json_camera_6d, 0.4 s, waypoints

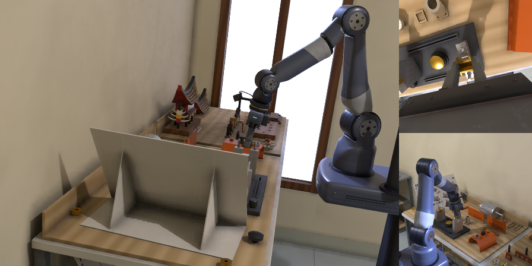R 167 32 1623, -26 91 31, 21 -26 94, 28. Base. Camera 634, 9 -95 -28
{"arm": {"position": [0.167, 0.032, 1.623], "rotation": [-0.943, -0.309, 0.123, 0.209, -0.262, 0.942], "gripper": 0.028}, "base": [0.000, 0.000, 0.000]}

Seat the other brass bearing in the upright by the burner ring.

{"arm": {"position": [0.166, 0.039, 1.624], "rotation": [-0.943, -0.310, 0.123, 0.209, -0.261, 0.942], "gripper": 0.017}, "base": [0.000, 0.000, 0.000]}
